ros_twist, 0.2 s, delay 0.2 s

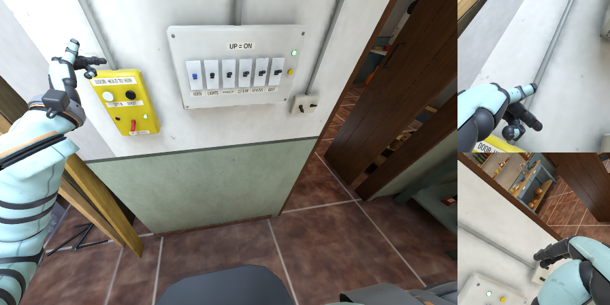R 291 -399 1501, 81 59 -7, 52 -76 -38, 81, tips 13 -10 103, 18 89 104, 3 90 105. L 479 183 1407, 76 -65 -1, -55 -65 -53, 0, tips 41 -74 76, 12 -55 108, 5 -37 62. Camera 87 -15 1500, 71 -12 -69, -16 -99 0

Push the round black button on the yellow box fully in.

right_twist: {linear: {x: 0.000, y: -0.002, z: 0.000}, angular: {x: 0.00, y: 0.00, z: 0.00}}
right_gripper: {position: 0.081}
right_thumb: {thumb_x: 0.000, thumb_y: 0.000, thumb_z: 0.000}
right_index: {index_x: 0.000, index_y: 0.000, index_z: 0.000}
right_middle: {middle_x: 0.000, middle_y: 0.000, middle_z: 0.000}
left_twist: {linear: {x: 0.055, y: 0.016, z: -0.085}, angular: {x: 0.01, y: -0.20, z: 0.63}}
left_gripper: {position: 0.000}
left_thumb: {thumb_x: 0.004, thumb_y: -0.005, thumb_z: 0.005}
left_index: {index_x: 0.000, index_y: 0.000, index_z: 0.000}
left_middle: {middle_x: 0.000, middle_y: 0.000, middle_z: 0.000}
